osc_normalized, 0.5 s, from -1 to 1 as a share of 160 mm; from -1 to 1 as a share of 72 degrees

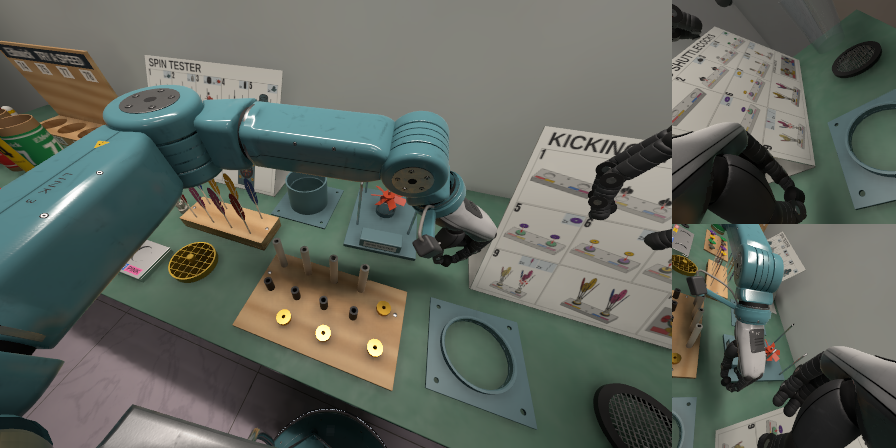R 420 -245 258, 0 0 -100, 76 65 0, 30, tips 15 25 124, 21 69 125, 4 70 125. L 457 -129 96, 1 0 -100, -29 96 -1, 4, tips 15 -33 124, 16 -61 126, 7 -44 67. Base. Head 12 49. Camera 214 16 425, 64 13 -76, 21 -98 0

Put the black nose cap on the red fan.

[0.000, 0.000, 0.000, 0.000, 0.000, 0.000, 0.38, 0.000, 0.000, 0.000, 0.000, 0.000, 0.000, 0.000, 0.000, 0.000, 0.043, 0.028, 0.431, -0.001, 0.000, 0.007, 1.00, 0.008, -0.002, 0.001, 0.000, 0.000, 0.000, 0.000, 0.000, 0.000, 0.000, 0.000, 0.000, 0.000, 0.000]
